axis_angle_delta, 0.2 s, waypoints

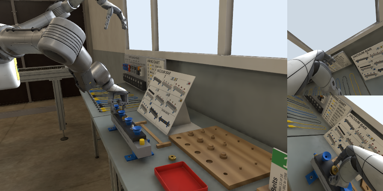R 520 -309 91, 0 -2 -100, 98 21 0, 22, tips 14 24 134, 17 78 136, 7 47 80, -11 43 71. L 674 -30 505, 0 0 -100, -100 0 0, 104, tips 9 10 133, 25 -112 135, 6 -113 135, -11 -113 131. Camera 85 -1242 415, 51 82 -24, 84 -54 -5

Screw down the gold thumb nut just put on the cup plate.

right position: 0.0 0.0 0.1; rotation: 0.03 0.00 1.00 25.2; gripper: 2.2; thumb: 0.0 0.0 0.0; index: 0.0 -0.1 0.0; middle: 0.0 0.0 0.0; ring: 0.0 0.0 0.0
left position: 0.0 0.0 0.1; rotation: -0.48 -0.88 -0.03 0.1
